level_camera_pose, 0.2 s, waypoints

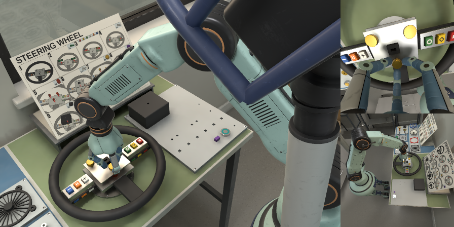R -210 732 580, 0 100 0, 100 0 3, 26, tips 0 -21 146, 18 11 147, -18 10 147. Base. Camera 823, -3 68 74, 100 5 0
R448683395500600500600500503026t500500500i500500500m500500500 B500500500

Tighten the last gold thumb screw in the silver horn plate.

R448683395500600500600500503028t500499500i501500500
